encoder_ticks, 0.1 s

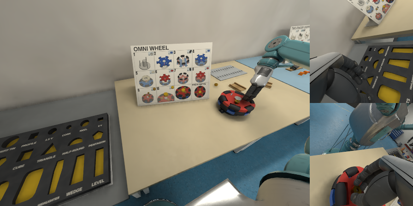R joints 138 76 -135 52 130 -116 -133, 362 -584 89, -2 3 -100, -37 93 4, 14, tips 15 32 124, 24 61 125, 6 61 125. L joints -11 75 61 131 104 -89 0, 363 361 173, 0 0 -100, -82 58 0, 31, tips 15 -24 125, 24 -70 126, 6 -70 125. Torso joints 207. Base. Head -23 44. Camera 188 -31 413, 66 -27 -70, -38 -92 0
3621,2916,507,2644,3525,732,530,14,15,32,124,24,61,125,6,61,125,1918,2901,2740,3542,3234,1037,2048,31,15,-24,125,24,-70,126,6,-70,125,207,0,0,2048,1791,2552

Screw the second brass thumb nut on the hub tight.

3700,3036,564,2729,3499,824,817,0,16,42,120,23,55,124,6,55,123,1918,2901,2740,3542,3234,1038,2048,31,15,-24,125,24,-70,126,6,-69,125,207,0,0,2048,1793,2552
